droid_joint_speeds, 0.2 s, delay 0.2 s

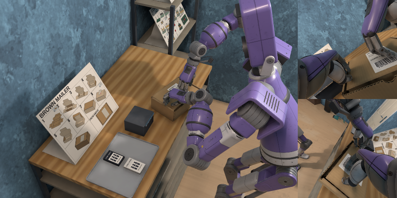R joints -43 124 50 118 -80 39 152, 426 -169 914, 2 -19 -98, 21 96 -18, 29, tips 15 25 124, 21 69 125, 4 69 125, -12 69 122. L joints 57 22 -64 126 -16 -87 60, 468 -16 914, 42 -5 -91, -90 13 -42, 10, tips 16 -35 124, 21 -59 125, 4 -59 125, -12 -60 122. Torso joints 432. Base. Camera 66 1130 2067, 30 -66 -68, -91 -41 0

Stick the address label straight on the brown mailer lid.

[0.15, -0.06, -0.02, 0.17, 0.00, 0.08, 0.16, 0.67, 0.000, 0.000, 0.000, 0.000, -0.006, 0.001, 0.000, 0.000, 0.000, 0.000, 0.000, 0.000, 0.00, 0.00, 0.00, 0.00, 0.00, 0.00, 0.00, 0.85, 0.000, 0.000, 0.000, 0.000, 0.000, 0.000, 0.000, 0.000, 0.000, 0.000, 0.000, 0.000, 0.000, 0.000, 0.000, 0.00]
